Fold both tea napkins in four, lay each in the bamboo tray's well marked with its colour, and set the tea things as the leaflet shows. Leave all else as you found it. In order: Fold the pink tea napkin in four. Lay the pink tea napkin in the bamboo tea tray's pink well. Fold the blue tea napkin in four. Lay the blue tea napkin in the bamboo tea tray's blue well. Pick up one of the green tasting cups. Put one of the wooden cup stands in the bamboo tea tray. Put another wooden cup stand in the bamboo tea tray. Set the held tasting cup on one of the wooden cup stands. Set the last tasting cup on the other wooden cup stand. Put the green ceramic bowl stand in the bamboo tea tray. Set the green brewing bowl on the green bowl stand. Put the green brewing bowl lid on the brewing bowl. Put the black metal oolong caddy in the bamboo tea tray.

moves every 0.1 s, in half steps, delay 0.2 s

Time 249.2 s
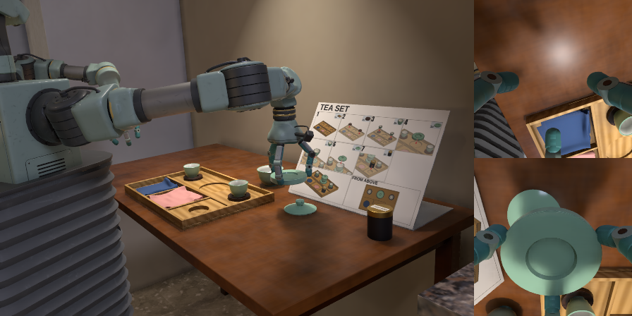C514 R526585529501600500400501494092t500444647i547526647m455525647e502519463 L395573634514598510565483574075t500545646i539477646m461477646e317505620

R423494576
R423494576e500488574
R423494576e495488576
R423496574e493490580
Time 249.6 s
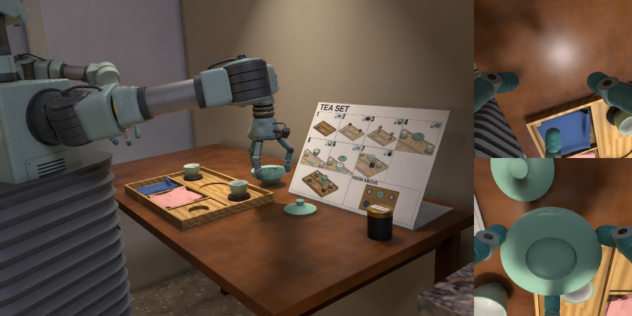C514 R514584542500600500400500494092t500444647i547526647m455525647e502517473 L395573634514598510565483574075t500545646i539477646m461477646e317505620

R423496574e491494582
R423494574
R425494576
R425496576
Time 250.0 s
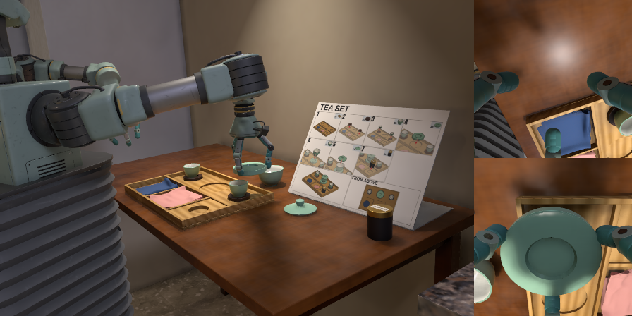C514 R501584555500600500400500494092t500444647i547526647m455525647e501516485 L395573634514598510565483574075t500545646i539477646m461477646e317505620

R427498576i485489498m514491498
R427500578
R427506580
R429516578
